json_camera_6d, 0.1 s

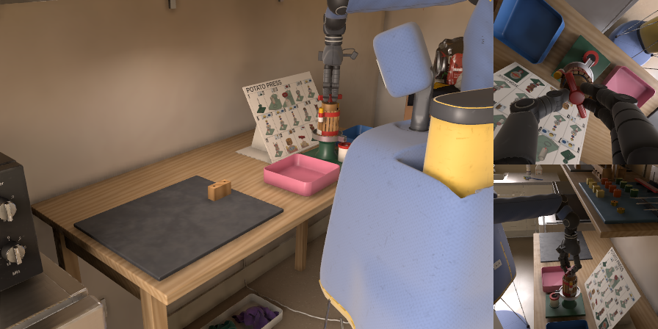R 300 -250 1687, 1 93 38, -17 38 -91, 19, tips 0 -21 177, 15 17 178, -15 24 177. Base. Camera 645, 0 -93 -37
{"arm": {"position": [0.300, -0.250, 1.687], "rotation": [0.985, 0.058, -0.163, -0.173, 0.375, -0.911], "gripper": 0.019, "thumb": [0.000, -0.021, 0.177], "index": [0.015, 0.017, 0.178], "middle": [-0.015, 0.024, 0.177]}, "base": [0.000, 0.000, 0.000]}

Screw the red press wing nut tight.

{"arm": {"position": [0.298, -0.249, 1.686], "rotation": [0.940, 0.128, -0.317, -0.342, 0.355, -0.870], "gripper": 0.004, "thumb": [0.000, -0.011, 0.173], "index": [0.015, 0.009, 0.175], "middle": [-0.015, 0.021, 0.177]}, "base": [0.000, 0.000, 0.000]}
